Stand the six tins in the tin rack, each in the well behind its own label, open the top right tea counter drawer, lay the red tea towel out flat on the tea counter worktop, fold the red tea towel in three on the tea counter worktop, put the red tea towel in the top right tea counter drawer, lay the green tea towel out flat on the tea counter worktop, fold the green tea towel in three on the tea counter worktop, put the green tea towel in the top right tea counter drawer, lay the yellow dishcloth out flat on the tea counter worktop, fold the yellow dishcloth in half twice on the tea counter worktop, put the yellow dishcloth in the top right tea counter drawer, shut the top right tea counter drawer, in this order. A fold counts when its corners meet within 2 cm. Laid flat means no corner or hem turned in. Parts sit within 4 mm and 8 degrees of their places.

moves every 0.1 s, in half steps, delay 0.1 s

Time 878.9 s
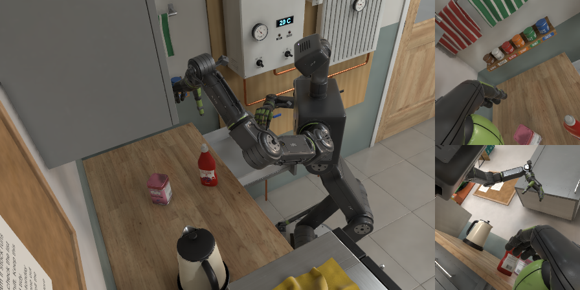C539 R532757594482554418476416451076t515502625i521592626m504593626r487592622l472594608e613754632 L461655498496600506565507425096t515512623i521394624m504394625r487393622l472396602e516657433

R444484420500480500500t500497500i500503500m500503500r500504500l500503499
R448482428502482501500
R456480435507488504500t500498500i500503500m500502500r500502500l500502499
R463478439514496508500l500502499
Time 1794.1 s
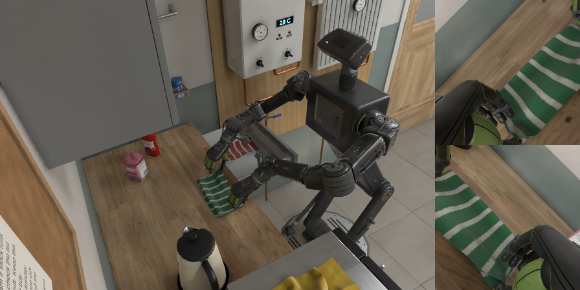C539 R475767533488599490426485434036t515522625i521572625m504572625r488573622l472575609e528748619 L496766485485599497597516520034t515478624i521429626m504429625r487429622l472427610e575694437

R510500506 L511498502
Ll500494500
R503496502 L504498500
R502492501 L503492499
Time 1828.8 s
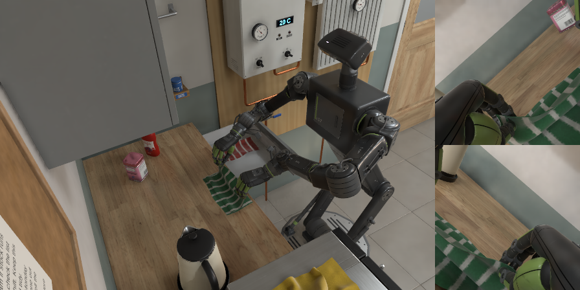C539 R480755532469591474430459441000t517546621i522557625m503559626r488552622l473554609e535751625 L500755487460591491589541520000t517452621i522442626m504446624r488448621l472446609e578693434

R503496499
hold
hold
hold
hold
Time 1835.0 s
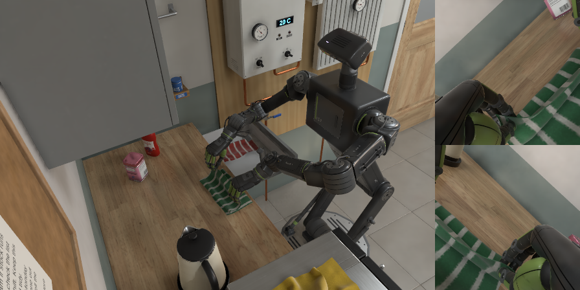C539 R473760531479596482427472437000t517546621i522557625m503559626r488552622l473554609e529748620 L494759486473596494594528521000t517452620i522442626m504446624r488448621l472446609e575691438

hold
hold
hold
hold
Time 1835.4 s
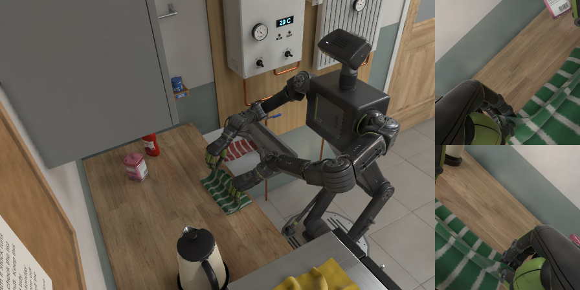C539 R473760531479596482427472437000t517546621i522557625m503559626r488552622l473554609e529748620 L494759486473596494594528521000t517452620i522442626m504446624r488448621l472446609e575690438

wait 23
R507498504501500498500 L508500503499500497500
R512500507503500495500 L514502508500500496500
R514502508503500495500 L515502510500502496500
R513504506503498495500 L515502510500502496500
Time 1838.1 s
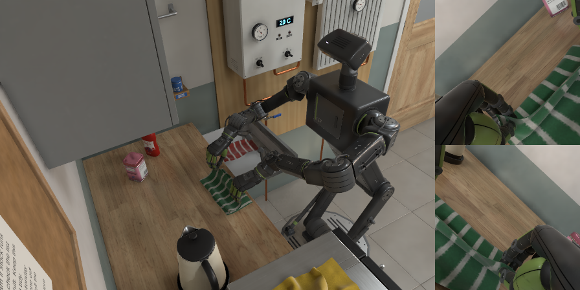C539 R474760533481597484427475437000t517546621i522557625m503559626r488552622l473554609e529748621 L496759488475597494595525520000t517452620i522442626m504446624r488448621l472446609e575690438

R511506505 L513504506501502494500
R508506503504500498500 L511506505
R508506503505500496500 L508508503500500496500
R508508503505500496500 L510510504501500494500
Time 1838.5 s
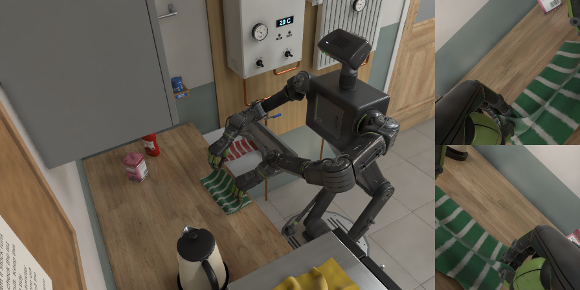C539 R476762533484598486427479435000t517546621i522557625m503559626r488552622l473554609e529748621 L498761489479598495596522520000t517452620i522442626m504446624r488448621l472446609e574690438

R508510503503500495500 L508510503501500494500
R506512501503500495500 L509512501501500494500
R504514500505500496500 L506516501501500494500
R506514499504500498500 L504516500500500496500
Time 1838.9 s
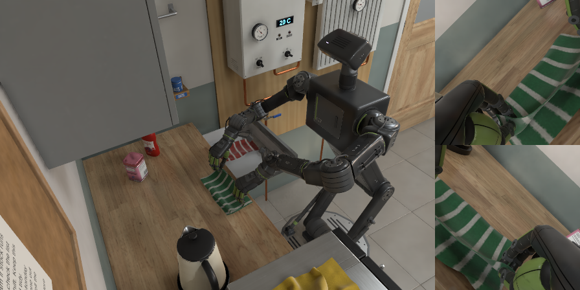C539 R477765534488599489426483435000t517546621i522557625m503559626r488552622l473554609e529748621 L500764490484599496597517520000t517452620i522442626m504446624r488448621l472446609e574691438

R506508499
hold
hold
L503498499
hold
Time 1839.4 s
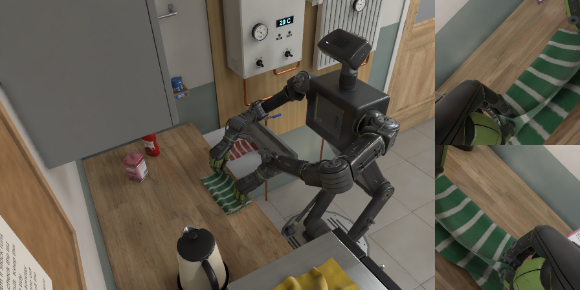C539 R477767534488599489426484435000t517545621i522557625m503559626r488552622l473554609e529748621 L500766490485599496597516520000t517452620i522442626m504446624r488448621l472446609e574692439

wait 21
R505498503 L506498501
R508496505t500509496i499491496m501495497r500503500l500503500 L511498502t500493497i498511496m500501500r500497501l500497500
R510496506t499495501i499500499m501500499r500508500l499508500 L512498500t499507502i499502499m500495501r500492501l500494500
R508496505t498486503i499506500m501504500r500511500l500510500 L512496500t499516504i499496500m500492502r500491500l500493500
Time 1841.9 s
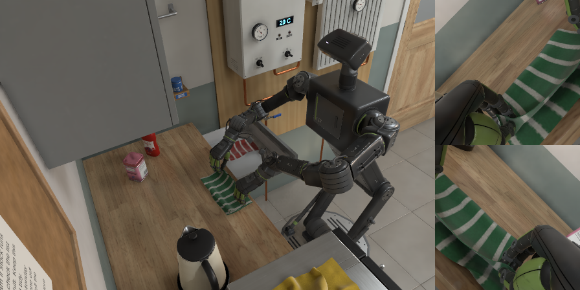C539 R478766535488599489426484435000t517545621i522557625m503559625r488554622l473555609e530748622 L501766490485599496597516519000t516452621i522441626m504446624r488447622l472445609e574692438

R508496505t498480503i499510500m500509500r500509499l500511500 L512496500t499522504i499491499m500487501r500488500l500491500e499492502
R510496506t499486503i500508501m500506501r500506500 L511496502t499514502i500494500m500494500r500494500l500493500
R510498506t500489501i500509500m500508500r500509500l500509500 L512496503t500512500i500491500m500491500r500490500l500491500
R510498506t500495500i500505500 L512498503t500505500i500496500m500496500r500495500l500493500
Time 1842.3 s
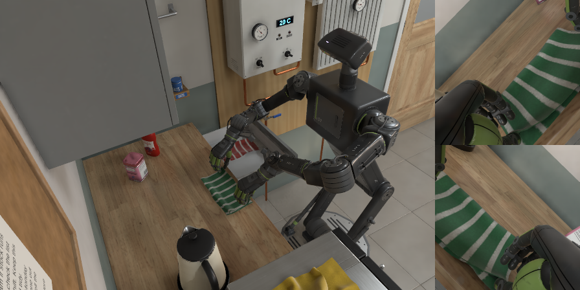C539 R480766536488599489426484435025t514527625i521566625m504566625r488565622l472568609e531748624 L503765490484599496597516520023t515472624i521435625m504434625r488435622l472434609e574691438

R508496505t500493500i500508500m500508500r500509500l500509500 L511496502t500508500i500491500m500491500r500491500l500489500
R508496505t500496500i500503500m500504500r500504500l500504500 L512496500t500504500i500495500m500496500r500495500l500493500
R510496506t500492500i500508500m500508500r500508500l500508500 L512496500t500508500i500491500m500492500r500491500l500491500
R510496506 L511496502
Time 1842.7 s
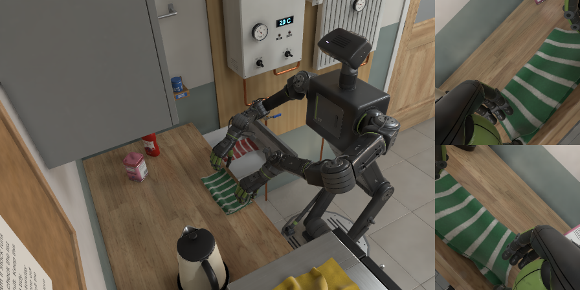C539 R481766537488599489426484435039t514520625i521574625m504574625r487574622l473577610e532747626 L505765491485599496597516520039t515480624i521426625m504426625r488425622l472423610e575691437

Ri500504500m500504500 Li500496500
L504498500
R503492499 L503494499
R503486499 L503486499
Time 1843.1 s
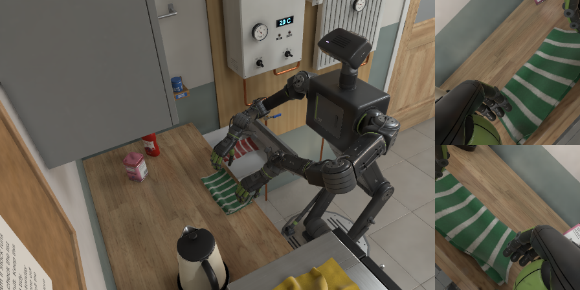C539 R482766538488599489426484435050t514515624i521579625m504579625r487580622l473582610e532747626 L506765491485599496597516520049t515485624i521421625m504421625r488420622l472419610e575691437

R503476499 L503476499
R503468499 L504470500
R502462501 L503462499
R502460501 L501460498
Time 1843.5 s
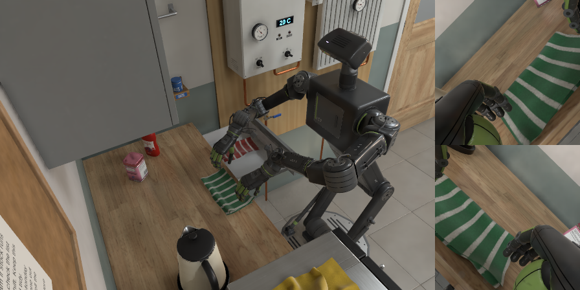C539 R482761538488599489426484435050t514515624i521579625m504579625r487580622l473582610e529745625 L506760491485599496597516520049t515485624i521421625m504421625r488420622l472418610e576687437

R503472499 L503472499e504476500
Le502486501
L502498501501500498500
hold
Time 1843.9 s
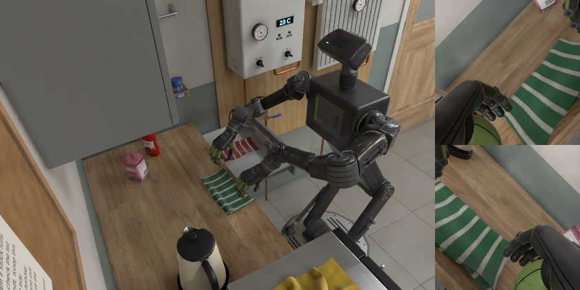C539 R482756538488599490426484435050t514515624i521579625m504579625r487580622l473582610e528745625 L506755491485599496597516519049t515485624i521421625m504421625r488420622l472418610e577684437

hold
R509508501499500502500 L511510502500498504500
R516518501497502505500 L516518505499498506500
R518524502497502505500 L517522506499498506500
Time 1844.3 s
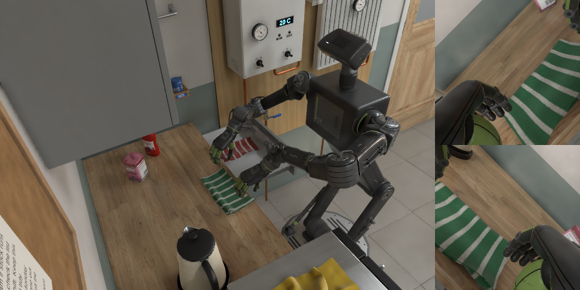C539 R483758538487599489426483435050t514515624i521579625m504579625r487580622l473582610e530746626 L507757491484599496596517520049t515485624i521421625m504421625r488420622l472418610e576686437

R515524502495502504500 L515522507499498506500
R513524501494502506500 L513524506499498506500
R512524500496502507500 L511526505499498506500
R509524501497502505500 L510524504499498506500
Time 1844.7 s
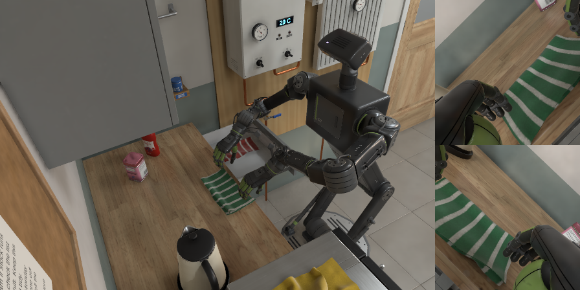C539 R485763539483597486426478437050t514515624i521579625m504579625r487580622l473582610e535749629 L509762493479598495595521522049t515485624i521421625m504421625r488420622l472418610e575692437

R507524500495502504500 L508524503500498507500
R504524500497502505500 L506524501500498507500e492520505
R504524500 L504524500499500506500
R503524499499500502500 L504524500
